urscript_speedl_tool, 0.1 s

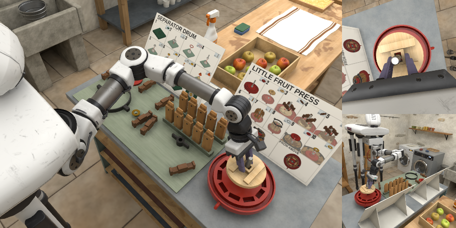R 262 779 458, 27 92 -28, -73 1 -69, 32. Base. Camera 931, 1 75 66, 100 -2 0

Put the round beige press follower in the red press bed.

speedl(in_tool([-0.024, 0.000, 0.057, 0.00, 0.00, 0.00]), a=5)
rq_move(255)
set_base([0.000, 0.000, 0.00])
